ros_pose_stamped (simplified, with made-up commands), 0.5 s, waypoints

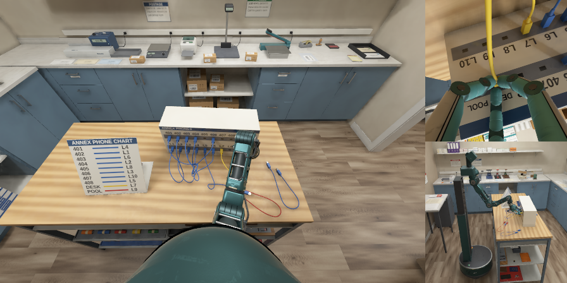R 630 -142 166, 74 10 -66, 45 67 60, 7, tips 0 -9 154, 9 5 152, -14 8 152. Base. Head 0 50. Camera 107 0 807, 64 0 -77, 0 -100 0
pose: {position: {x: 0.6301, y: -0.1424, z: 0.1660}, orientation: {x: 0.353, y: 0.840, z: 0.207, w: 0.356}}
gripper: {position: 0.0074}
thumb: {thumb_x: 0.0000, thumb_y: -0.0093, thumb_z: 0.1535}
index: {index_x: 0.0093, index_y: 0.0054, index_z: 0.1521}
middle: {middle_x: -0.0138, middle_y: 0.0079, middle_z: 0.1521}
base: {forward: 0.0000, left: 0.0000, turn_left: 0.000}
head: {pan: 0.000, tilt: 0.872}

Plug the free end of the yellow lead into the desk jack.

pose: {position: {x: 0.6304, y: -0.1419, z: 0.1660}, orientation: {x: 0.353, y: 0.840, z: 0.207, w: 0.356}}
gripper: {position: 0.0239}
thumb: {thumb_x: 0.0000, thumb_y: -0.0219, thumb_z: 0.1507}
index: {index_x: 0.0217, index_y: 0.0123, index_z: 0.1511}
middle: {middle_x: -0.0137, middle_y: 0.0082, middle_z: 0.1521}
base: {forward: -0.0003, left: 0.0000, turn_left: 0.000}
